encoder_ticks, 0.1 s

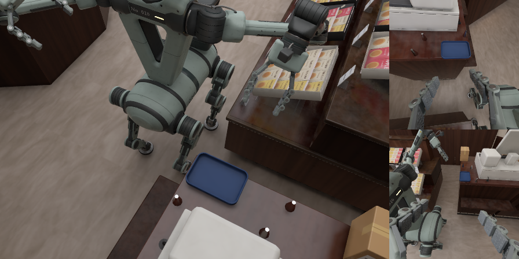R joints 84 46 -34 107 -52 90 -5, 415 -76 1103, -7 81 -59, 98 -4 -17, 116. L joints 106 123 -57 125 -66 95 19, 299 475 986, 58 -11 -80, 10 -97 21, 76. Torso joints 229. Camera 811 544 1623, -47 -25 -85, -46 89 0
3009,2574,1665,3268,1457,3073,1988,116,3249,3444,1394,3465,1297,3132,2260,76,229

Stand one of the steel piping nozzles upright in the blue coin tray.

3008,2574,1665,3268,1458,3073,1988,116,3205,3391,1381,3436,1202,3128,2342,70,230
